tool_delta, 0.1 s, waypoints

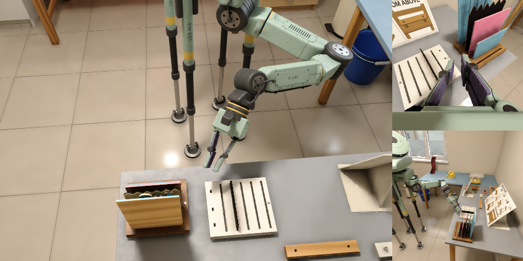R 35 812 470, -42 57 -71, -87 -2 50, 15. Base. Camera 924, -1 81 58, 100 1 0

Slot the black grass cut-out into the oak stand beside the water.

R483478492524500484500 B500500500
